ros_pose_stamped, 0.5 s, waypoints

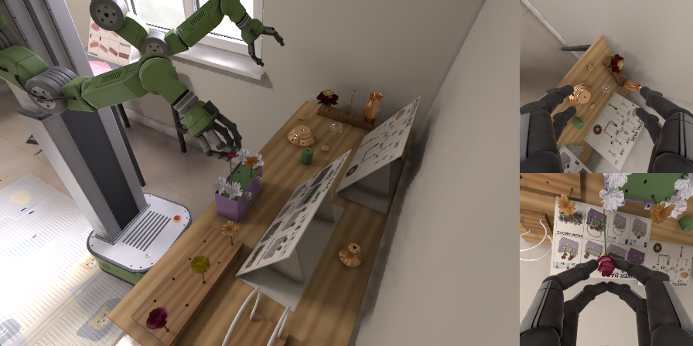R 636 -63 1068, 68 7 -73, -11 99 0, 21, tips 18 -18 146, 18 19 146, -18 6 142, -18 -5 142. L 511 538 1095, 53 41 -74, 58 46 67, 95, tips 18 56 147, 18 -55 147, -18 -55 147, -18 55 147. Base. Camera 909 -557 1535, -26 66 -70, 92 38 2
right_pose: {position: {x: 0.6364, y: -0.0625, z: 1.0681}, orientation: {x: -0.052, y: 0.929, z: 0.019, w: 0.367}}
right_gripper: {position: 0.0211}
right_thumb: {thumb_x: 0.0179, thumb_y: -0.0183, thumb_z: 0.1455}
right_index: {index_x: 0.0184, index_y: 0.0189, index_z: 0.1458}
right_middle: {middle_x: -0.0184, middle_y: 0.0063, middle_z: 0.1418}
right_ring: {ring_x: -0.0184, ring_y: -0.0053, ring_z: 0.1419}
left_pose: {position: {x: 0.5108, y: 0.5378, z: 1.0951}, orientation: {x: 0.406, y: 0.841, z: 0.321, w: 0.158}}
left_gripper: {position: 0.0949}
left_thumb: {thumb_x: 0.0184, thumb_y: 0.0557, thumb_z: 0.1467}
left_index: {index_x: 0.0184, index_y: -0.0552, index_z: 0.1468}
left_middle: {middle_x: -0.0184, middle_y: -0.0550, middle_z: 0.1468}
left_ring: {ring_x: -0.0184, ring_y: 0.0555, ring_z: 0.1470}
base: {forward: 0.0000, left: 0.0000, turn_left: 0.000}

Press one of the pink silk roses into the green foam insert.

right_pose: {position: {x: 0.6241, y: -0.0014, z: 1.0350}, orientation: {x: -0.110, y: 0.924, z: 0.043, w: 0.364}}
right_gripper: {position: 0.0065}
right_thumb: {thumb_x: 0.0179, thumb_y: -0.0039, thumb_z: 0.1398}
right_index: {index_x: 0.0194, index_y: -0.0012, index_z: 0.1384}
right_middle: {middle_x: -0.0184, middle_y: -0.0018, middle_z: 0.1382}
right_ring: {ring_x: -0.0184, ring_y: 0.0028, ring_z: 0.1382}
left_pose: {position: {x: 0.5108, y: 0.5373, z: 1.0956}, orientation: {x: 0.406, y: 0.841, z: 0.318, w: 0.161}}
left_gripper: {position: 0.0955}
left_thumb: {thumb_x: 0.0184, thumb_y: 0.0562, thumb_z: 0.1466}
left_index: {index_x: 0.0184, index_y: -0.0557, index_z: 0.1467}
left_middle: {middle_x: -0.0184, middle_y: -0.0553, middle_z: 0.1468}
left_ring: {ring_x: -0.0184, ring_y: 0.0558, ring_z: 0.1469}
base: {forward: -0.0002, left: 0.0007, turn_left: 0.000}
